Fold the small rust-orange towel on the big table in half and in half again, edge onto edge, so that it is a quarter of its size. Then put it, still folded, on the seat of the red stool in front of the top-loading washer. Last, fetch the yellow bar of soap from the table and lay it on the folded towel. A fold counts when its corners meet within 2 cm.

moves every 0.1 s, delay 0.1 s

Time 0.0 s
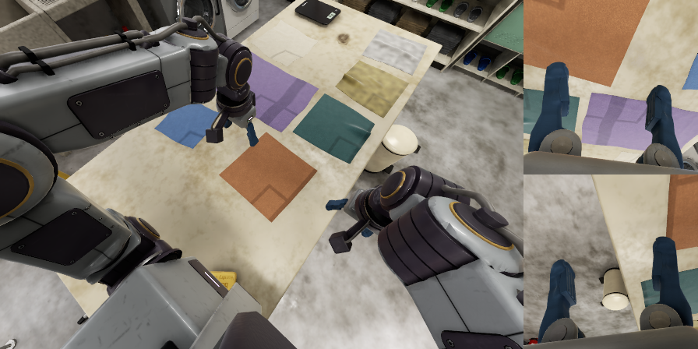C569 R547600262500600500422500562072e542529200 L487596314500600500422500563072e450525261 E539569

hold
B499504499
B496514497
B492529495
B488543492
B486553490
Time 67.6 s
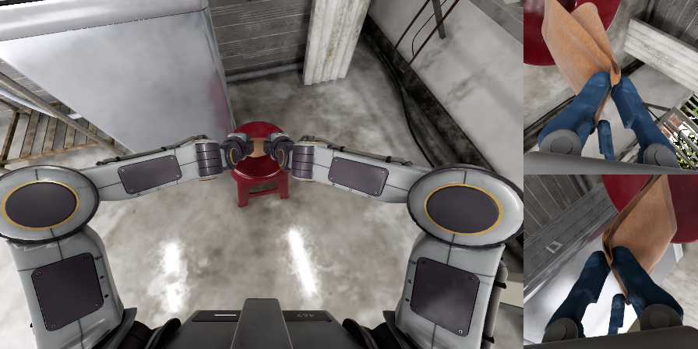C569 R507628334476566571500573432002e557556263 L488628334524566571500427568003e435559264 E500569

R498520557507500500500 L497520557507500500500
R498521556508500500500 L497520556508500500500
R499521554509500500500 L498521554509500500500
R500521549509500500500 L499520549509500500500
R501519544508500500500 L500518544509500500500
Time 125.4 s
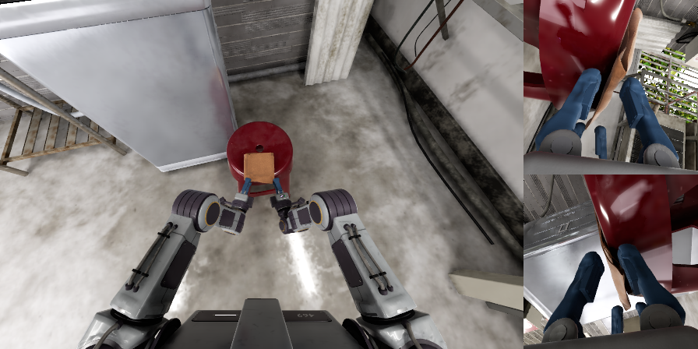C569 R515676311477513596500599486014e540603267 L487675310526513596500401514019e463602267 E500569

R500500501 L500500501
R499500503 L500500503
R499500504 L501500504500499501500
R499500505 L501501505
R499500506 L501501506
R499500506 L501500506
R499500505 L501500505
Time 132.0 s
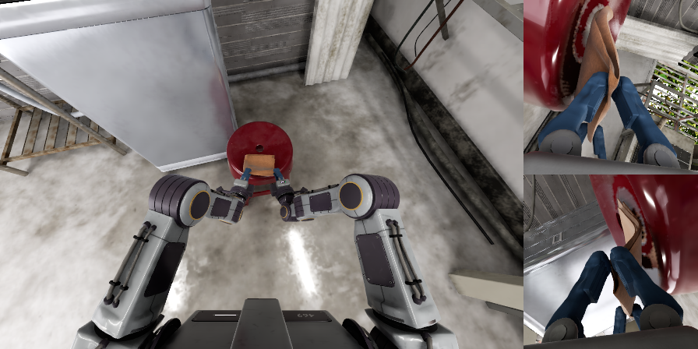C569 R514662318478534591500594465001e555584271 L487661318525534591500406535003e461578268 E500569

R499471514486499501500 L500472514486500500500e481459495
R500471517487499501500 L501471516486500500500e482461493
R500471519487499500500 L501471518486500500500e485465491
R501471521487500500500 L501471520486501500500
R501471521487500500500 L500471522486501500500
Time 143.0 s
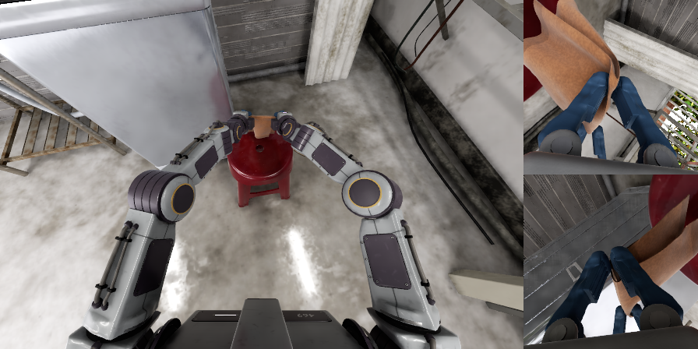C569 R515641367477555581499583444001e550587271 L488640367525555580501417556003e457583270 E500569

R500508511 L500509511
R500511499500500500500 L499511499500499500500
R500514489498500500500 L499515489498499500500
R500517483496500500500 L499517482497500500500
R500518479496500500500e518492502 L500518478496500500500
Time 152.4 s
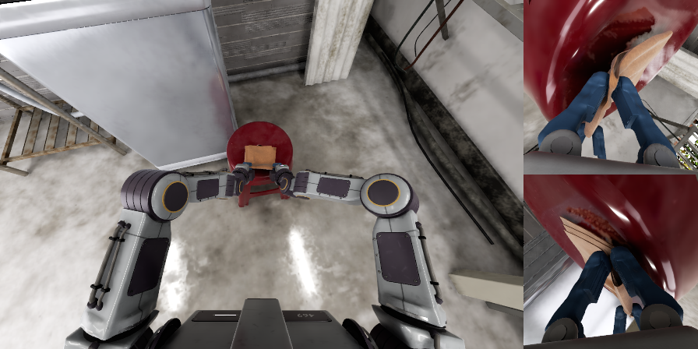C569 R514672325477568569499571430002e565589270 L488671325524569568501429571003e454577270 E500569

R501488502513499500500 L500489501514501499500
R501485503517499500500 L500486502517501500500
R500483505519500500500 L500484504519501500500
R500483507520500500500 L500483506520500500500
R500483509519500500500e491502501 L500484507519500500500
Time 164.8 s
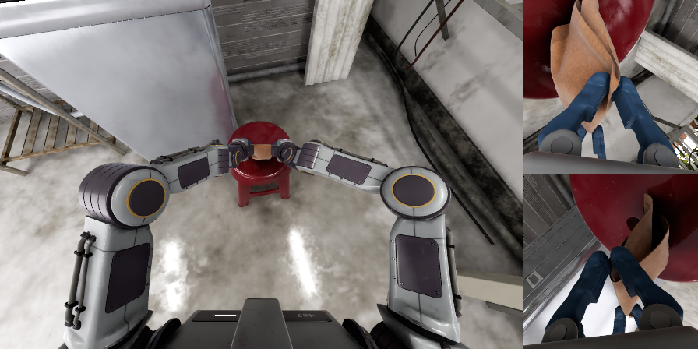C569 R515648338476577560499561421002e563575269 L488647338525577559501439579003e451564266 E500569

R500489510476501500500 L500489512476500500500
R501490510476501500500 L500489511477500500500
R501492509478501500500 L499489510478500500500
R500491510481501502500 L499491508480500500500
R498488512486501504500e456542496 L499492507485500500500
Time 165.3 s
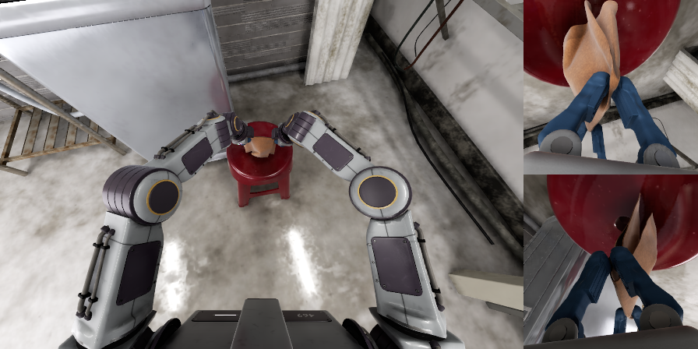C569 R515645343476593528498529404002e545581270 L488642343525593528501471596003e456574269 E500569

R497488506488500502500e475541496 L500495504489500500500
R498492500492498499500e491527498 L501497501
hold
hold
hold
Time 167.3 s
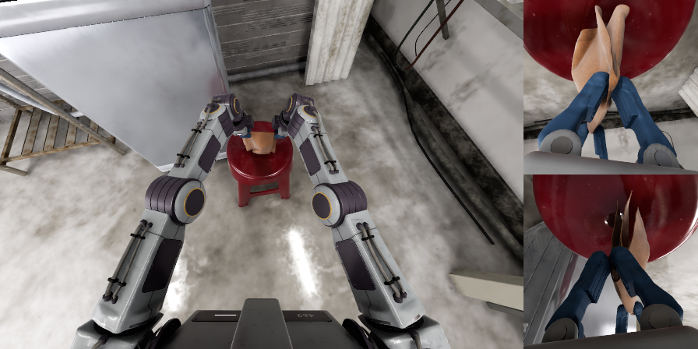C569 R515641344475595518499518402002e539591269 L488640344525595519501480598003e459585269 E500569

hold
hold
hold
hold
hold
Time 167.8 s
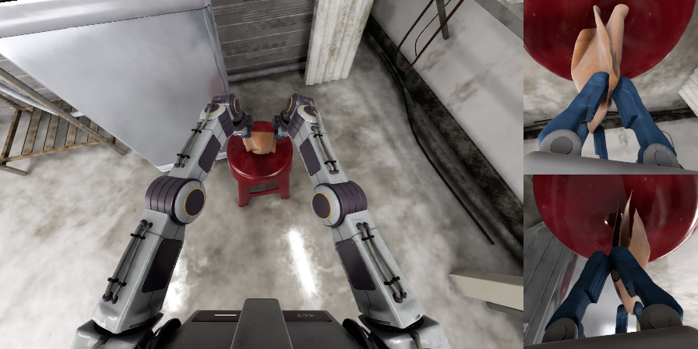C569 R515641344475595518499518402002e539591269 L488640344525595519501480598003e459585269 E500569

hold
hold
hold
hold
hold
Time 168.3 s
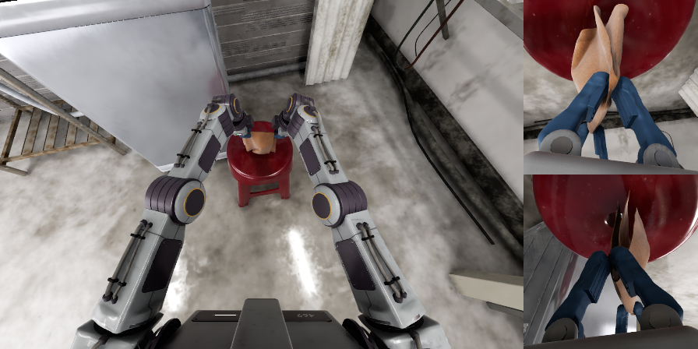C569 R515641344475595518499518402001e539591269 L488640344525595519501480598003e459585269 E500569

hold
hold
hold
hold
hold
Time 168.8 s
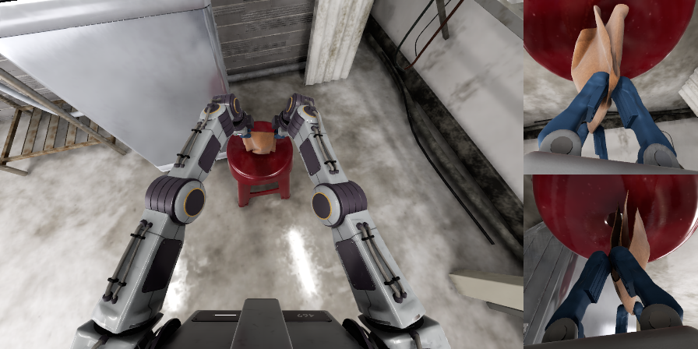C569 R515641344475595518499518402001e539591269 L488640344525595519501480598003e459585269 E500569

hold
hold
hold
hold
hold
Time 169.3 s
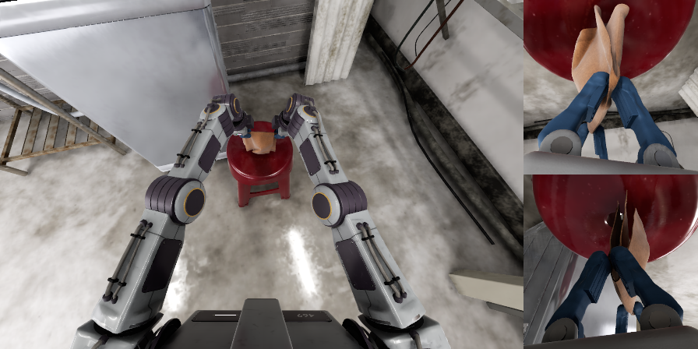C569 R515641344475595518499518402001e539591269 L488640344525595519501480598003e459585269 E500569

hold
hold
hold
hold
hold
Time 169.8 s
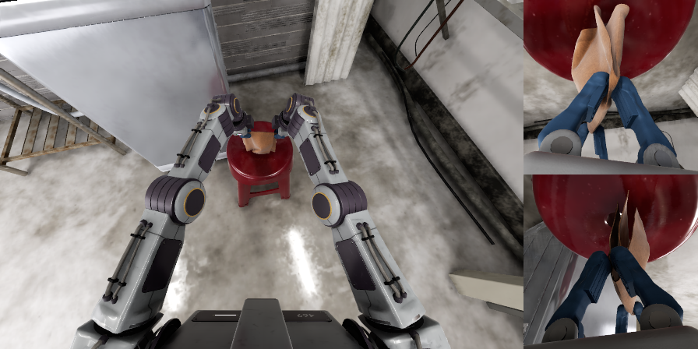C569 R515641344475595518499518402002e539591269 L488640344525595519501480598003e459585269 E500569

hold
hold
hold
hold
hold
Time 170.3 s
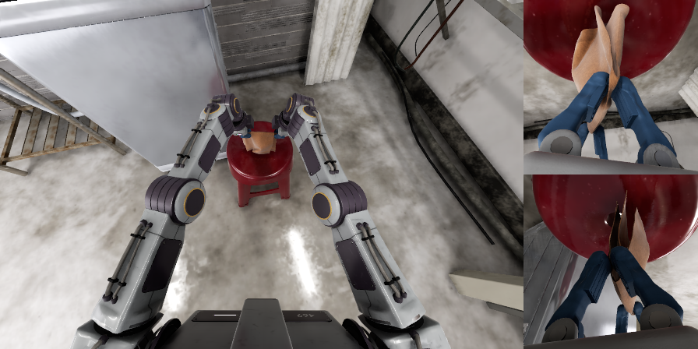C569 R515641344475595518499518402002e539591269 L488640344525595519501480598003e459585269 E500569

hold
hold
hold
hold
hold
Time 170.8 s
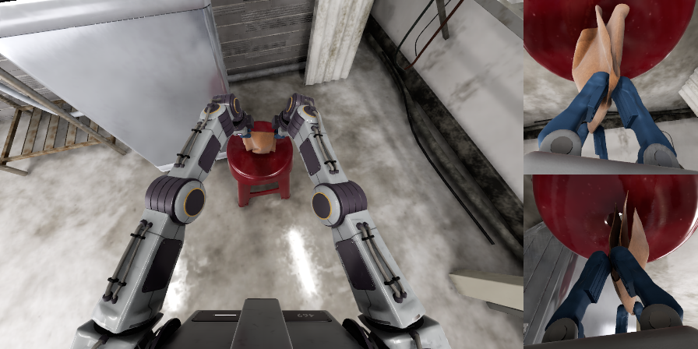C569 R515641344475595518499518402002e539591269 L488640344525595519501480598003e459585269 E500569

hold
hold
hold
hold
hold
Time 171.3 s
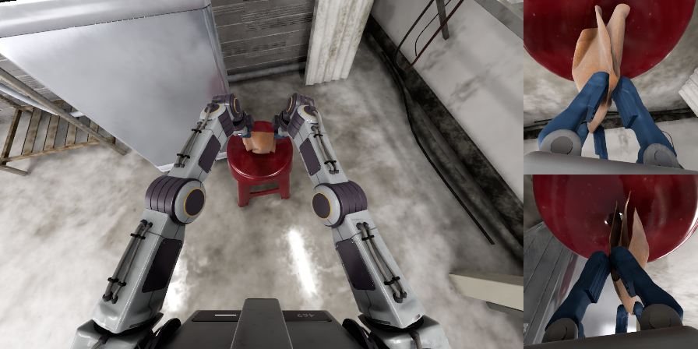C569 R515641344475595518499518402002e539591269 L488640344525595519501480598003e459585269 E500569

hold
hold
hold
hold
hold
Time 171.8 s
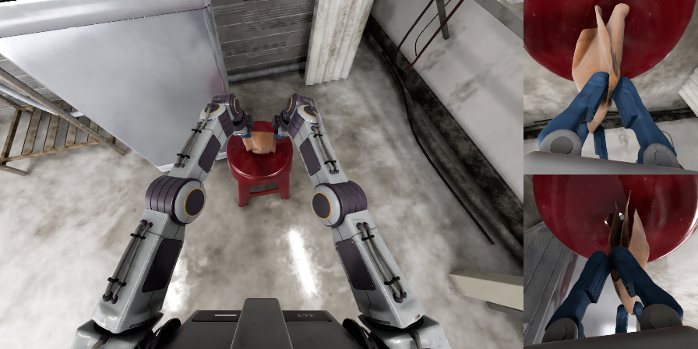C569 R515641344475595518499518402002e539591269 L488640344525595519501480598003e459585269 E500569

hold
hold
hold
hold
hold
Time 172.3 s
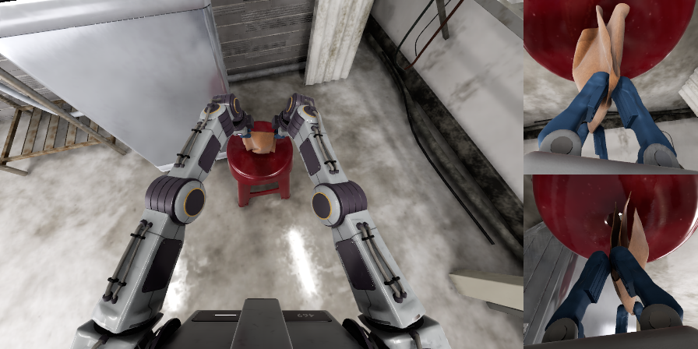C569 R515641344475595518499518402002e539591269 L488640344525595519501480598003e459585269 E500569

hold
hold
hold
hold
hold
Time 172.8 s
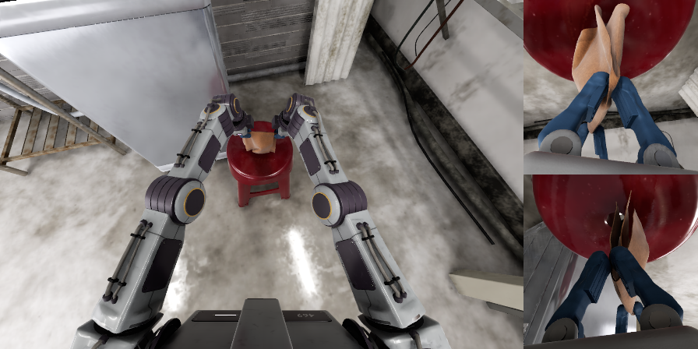C569 R515641344475595518499518402002e539591269 L488640344525595519501480598003e459585269 E500569

hold
hold
hold
hold
hold
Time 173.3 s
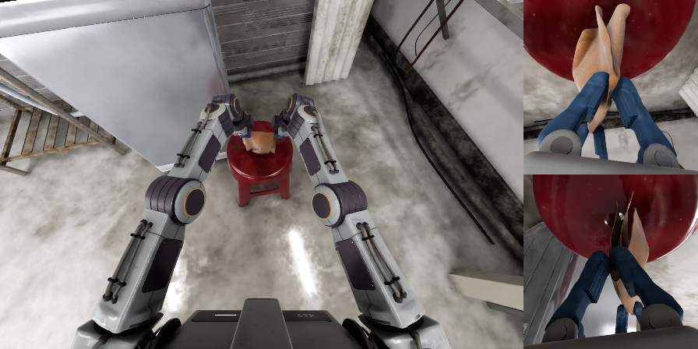C569 R515641344475595518499518402002e539591269 L488640344525595519501480598003e459585269 E500569

hold
hold
R500496496501501500500e498484500 L499496494
R501492488e503467501 L499491486501500500500
R500487476e518450502 L499484476502500501500
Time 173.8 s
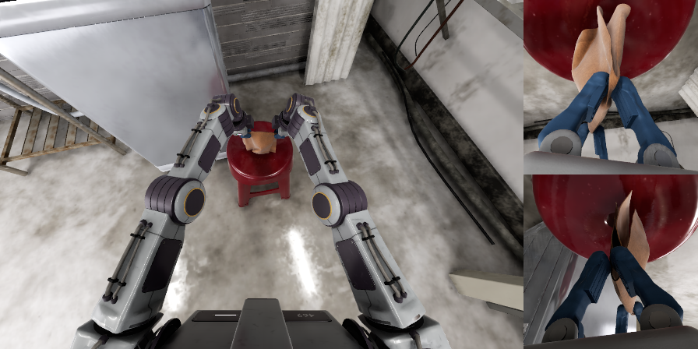C569 R515641344475595519498519402002e539587269 L488640343525595519501480598003e458579269 E500569

R499482464501499498500e540447501 L500479467502500501500e477437488
R499474456502498497500 L500475460503500501500e475440483
R499469454504497497500 L501473456
R499467455504498498500 L500472455503501500500
R498469456504499500500 L500472455503500500500
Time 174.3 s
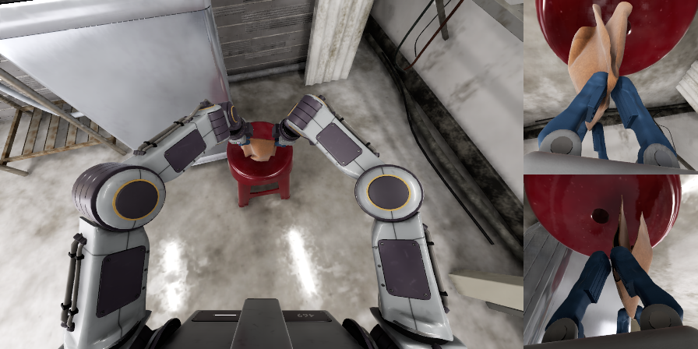C569 R514633329476595523498523403001e559569268 L488632330524594524501475597003e448555262 E500569

R498471456504499500500 L499473455503500500500
R499472456504499500500 L500473456503500500500
R500473456503499500500 L500473456
R499473456503500500500e524486487 L500473457503500500500
R499475458503500500500 L500474458
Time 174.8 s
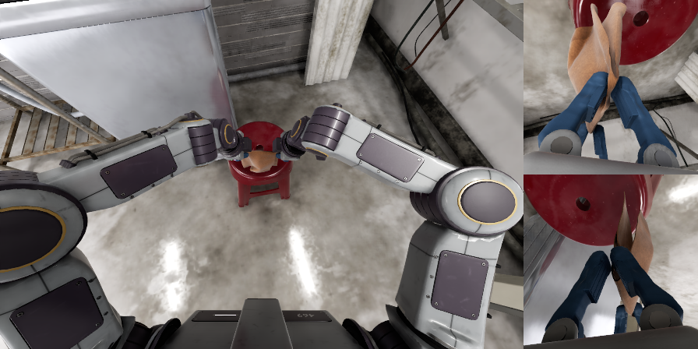C569 R514621312476593529500529404001e573560262 L487620312524593529500470595003e440540250 E500569

R499477461503500500500 L500475461503500501500e485478471
R499480465502500500500e512481485 L500478466
R499483470502500500500e508480485 L500482471502500501500
R499488479 L500487480
hold
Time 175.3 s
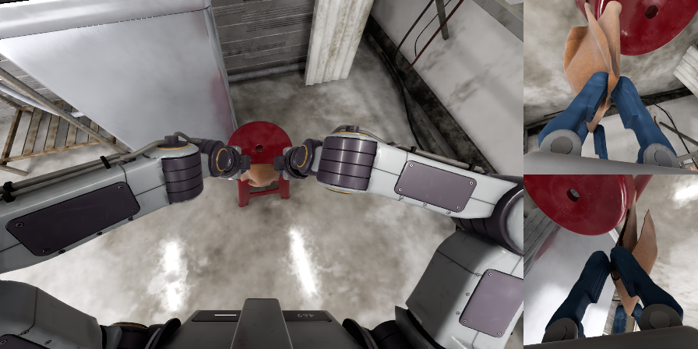C569 R514612297477591533500534406001e578554257 L487611297524591533501466594003e435533240 E500569

R500498496
hold
hold
hold
hold
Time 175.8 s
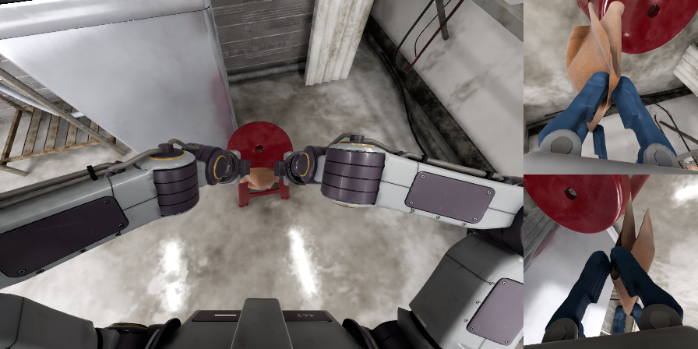C569 R514611295477591533500534406001e578553256 L487610295523591533501466594003e435532239 E500569

hold
L500500500
hold
L500499499
hold
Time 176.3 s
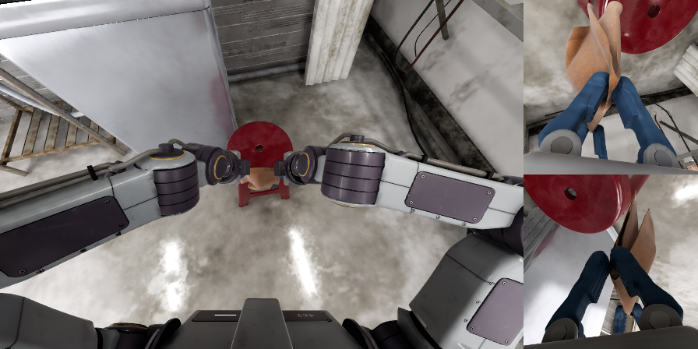C569 R514611295477591533500534406002e578553256 L487610295523591533501466594003e435532239 E500569

hold
L500500500
hold
hold
R500498500 L500498500
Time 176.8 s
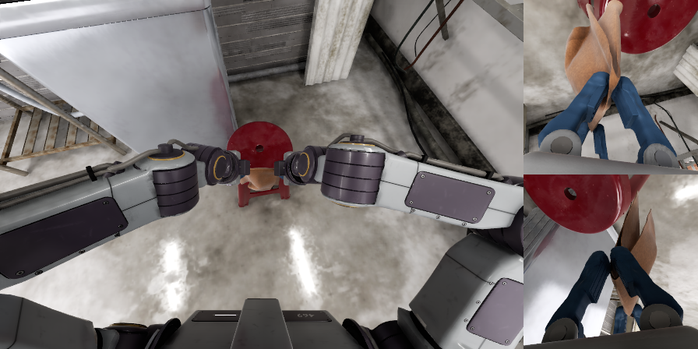C569 R514611295477591533500534406002e578553256 L487610295523591533501466594003e435532239 E500569

R500495500e500495500 L500495500e500495500
R500490500e500490500 L500490500e500490500
R500485500e500485500 L500485500e500485501
R500481500e500480500 L500481500e500480501
R500477500e500476500 L500477500e500476500
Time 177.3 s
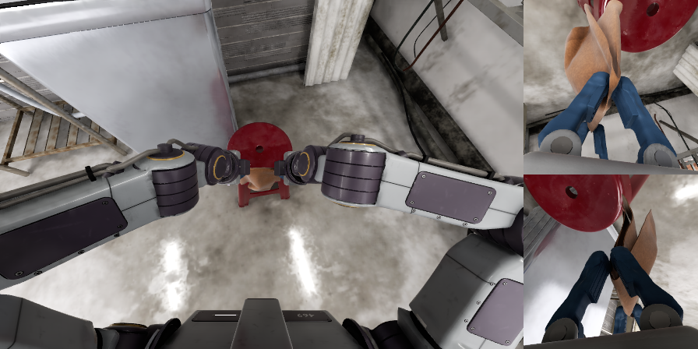C569 R514611295477591533500534406002e578553256 L487609295523591533501466594003e435532239 E500569

R500472500e500473499 L500472500e500473499
R500468500e500471499 L500468500e500472498
R500467500e500470498 L500467501e499471497
R500470500e500471499 L500470501e500472499
R499471500e500472499 L500471500e500472499
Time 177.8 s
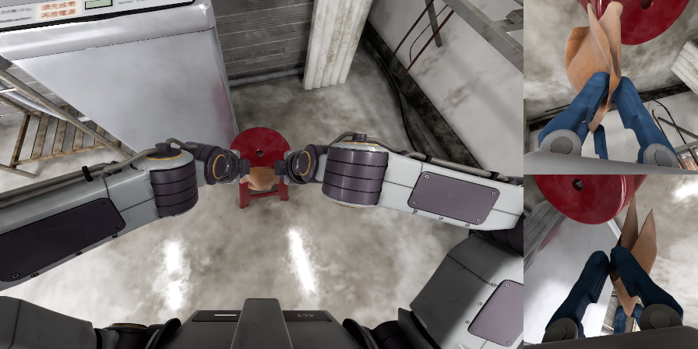C569 R514609295477591533500534406002e578552256 L487608295523591533501466594003e434532238 E500569

R499472500e500473500 L500472500e500473499
R500474500e500474500 L500473500e500473500
R500474500e500473500 L500473500e500473500
R500475500e501473500 L500475500e500473501
R500473500e500473500 L500473500e500473500
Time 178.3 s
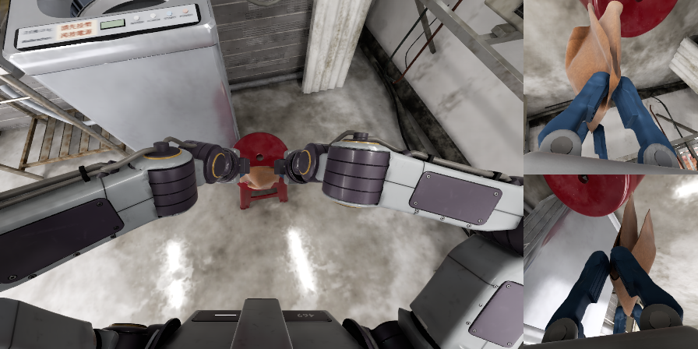C569 R514609295477591533500534406002e578551256 L487608295523591533501466594003e434531238 E500569

R500473500e500473500 L500474500e500473500
R500474500e500474500 L500473500e500473500
R500473500e500473500 L500473500e500473500
R500473500e500473500 L500473500e500473500
R500473500e500473500 L500473500e500473500
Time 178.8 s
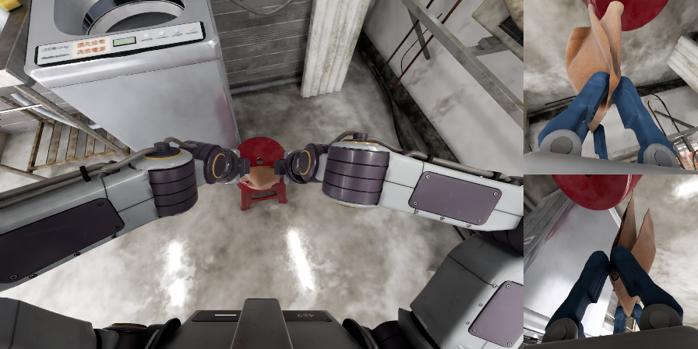C569 R514609295477591533500534406002e578552256 L487608295523591533501466594003e435532238 E500569

R500473500e500473500 L500474500e500473500
R500474500e500474500 L500474500e500473500
R500474500e500474500 L500474500e500473500
R500473500e500473500 L500472500e499473500
R500473500e500473500 L500473500e499473500
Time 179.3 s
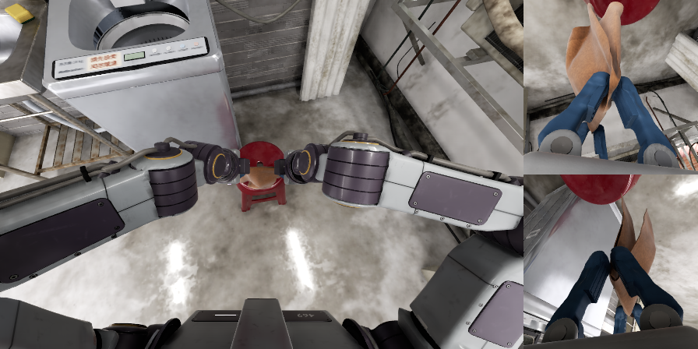C569 R514610295477591533500534406002e578551256 L487608295523591533501466594003e435531238 E500569

R500473500e500473500 L500473500e500473500
R500473500e500473500 L500473500e500473500
R499472500e500473500 L500472500e500473500
R500473500e500473500 L500473500e500473500
R500474500e500473500 L500474500e500473500
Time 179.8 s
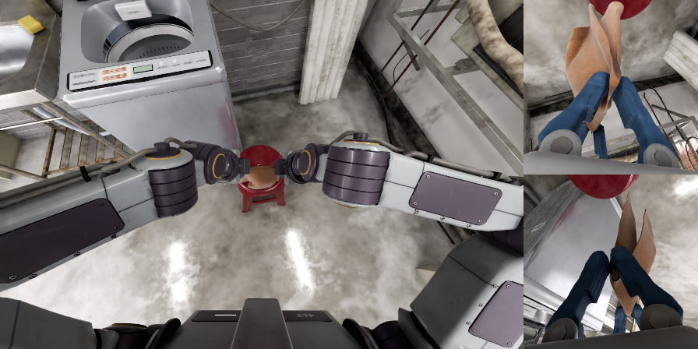C569 R514609295477591533500534406002e578551256 L487608295523591533501466594003e434531238 E500569

R500474500e500473500 L500474500e500473500
R500474500e500474500 L500474500e500473500
R500473501e500474500 L500473501e500473500
R500473500e500473500 L500473501e500473500
R500472500e500473500 L500472500e500473500
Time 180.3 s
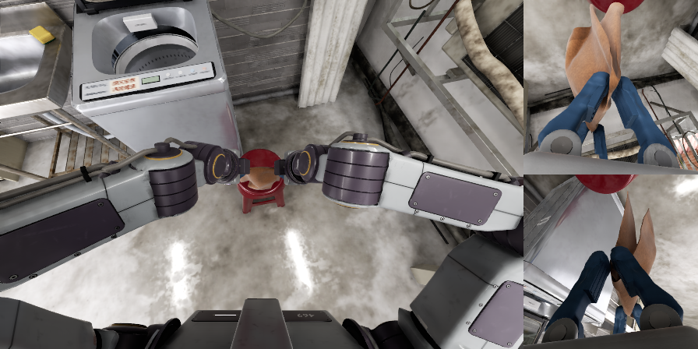C569 R514610295477591533500534406002e578551256 L487608295523591533501466594003e435531238 E500569

R500473500e500473500 L500473500e499473500
R500473500e500473500 L500473500e499473500
R500474500e500474500 L500474500e500473500
R500476500e500475501 L500476500e500474501
R500480500e500477502 L500480500e500475503
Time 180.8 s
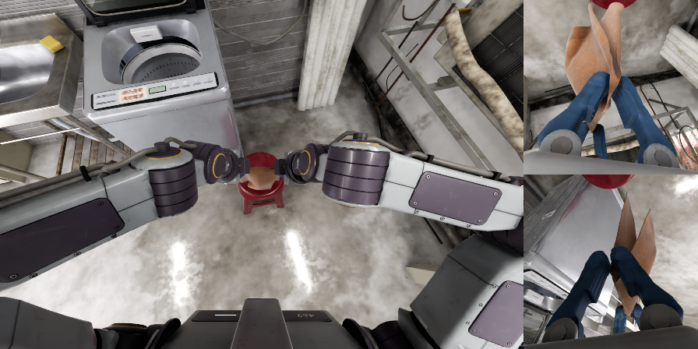C569 R514609295477591533500534406002e578551256 L487608295523591533501466594003e435531238 E500569

R500485500e500481502 L500484500e500480503
R500489500e500487501 L500489500e500486502
Le500493500
hold
hold
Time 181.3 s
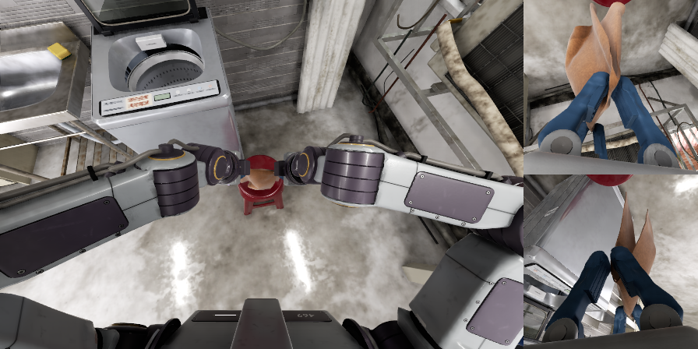C569 R514611295477591533500534406002e578553256 L487610295523591533501466594003e435532239 E500569

hold
B500501501
L500499500 B496506507
B491515517
B484526529
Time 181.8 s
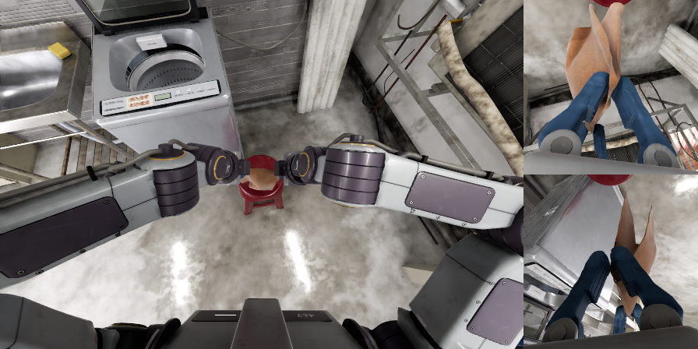C569 R514611295477592533500534406002e576553256 L488610295524591533501466594003e433532237 E500569

B478536541
B472544551
B468550558
B465554563
B463557566
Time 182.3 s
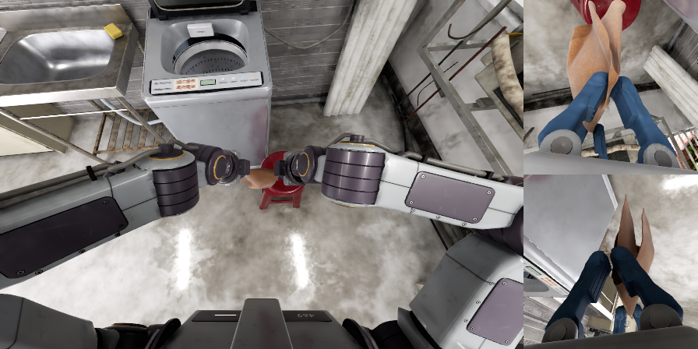C569 R514611295477592533500534406002e573553256 L487610295524591533501466594003e430532235 E500569

B462557566
B463555564
B466551560
B470546554
B475539546
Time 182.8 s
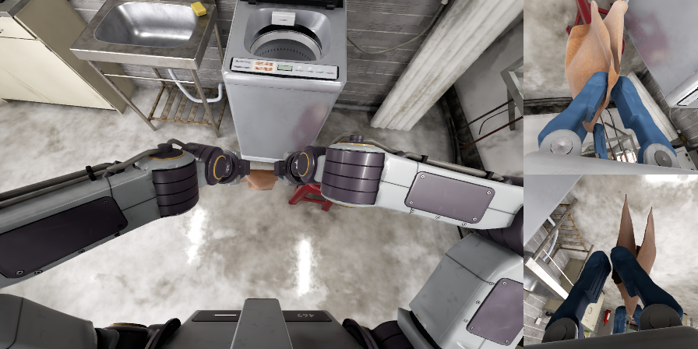C569 R513611295477591533500534406002e575553256 L487610295524591533501466594003e432532236 E500569

B481531536
B487521524
R502499501 B494511512
B498507507
B500512512
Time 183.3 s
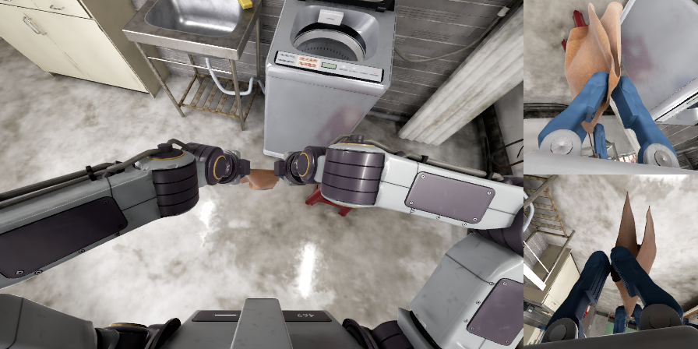C569 R514611295477591533500534406002e578553256 L487610295524591533501466594003e434532239 E500569

B500524524
B498537536
B497549546
B496557554
B495563561
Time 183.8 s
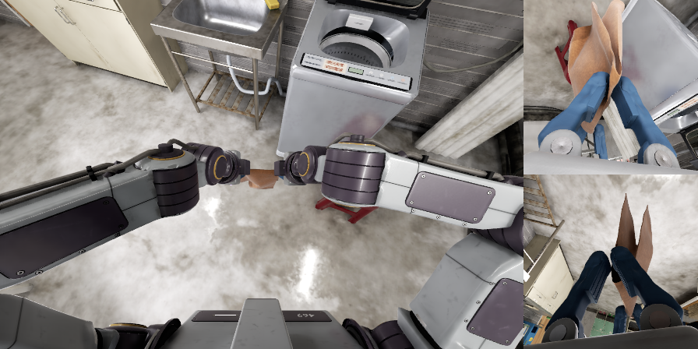C569 R514611295477592533500534406002e573553258 L488610295524591533501466594003e430532237 E500569

B494567565
B494568566
B495567565
B495564563
B495559558
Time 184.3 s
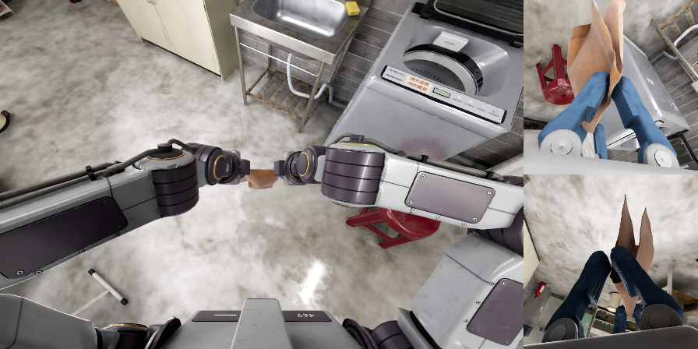C569 R514611295477591533500534406002e573553258 L487610295524591533501466594003e430532237 E500569

B496552551
B497542541
B499531530
B499519519
B500509509
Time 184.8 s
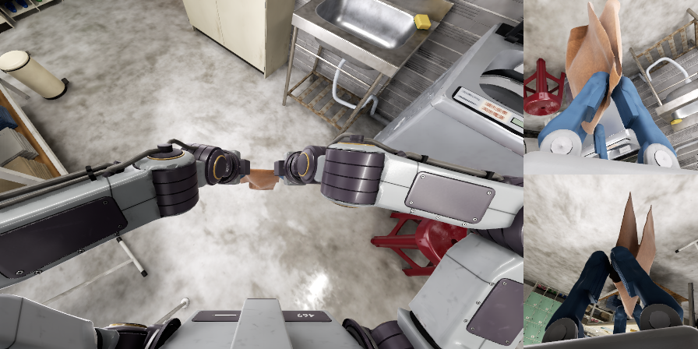C569 R513611295477591533500534406002e577553257 L487610295524591533501466594003e434532238 E500569

B503507508
B508515516
B514527529
B519539541
B522548550
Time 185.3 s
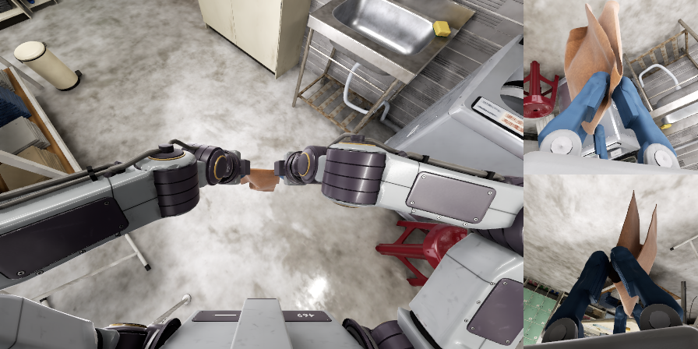C569 R514611295477591533500534406002e578553256 L487610295523591533501466594003e435532239 E500569

B524554558
B526559563
B528562566
B528563566
B527561565
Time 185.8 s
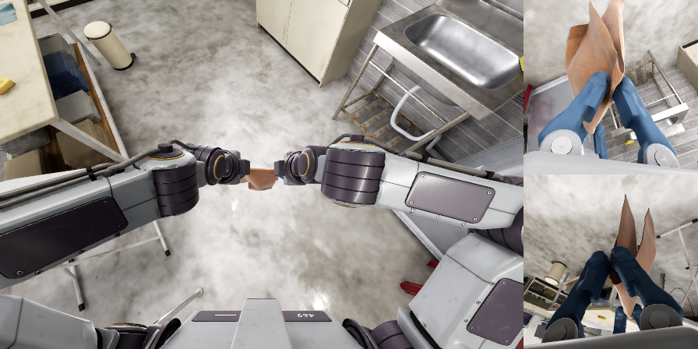C569 R514611295477591533500534406002e573553260 L487610295524591533501466594003e430532239 E500569

B525557561
B523551554
B520543546
B516533536
B511523525
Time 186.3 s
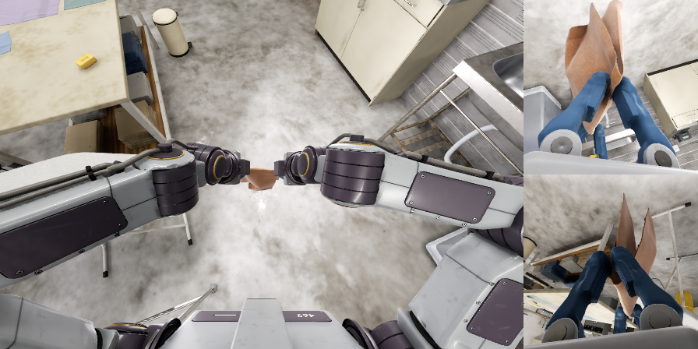C569 R513611295477591533500534406002e576553258 L487610295524591533501466594003e433532239 E500569

B506512513
B504505507
B509506511
B519513522
B530522534
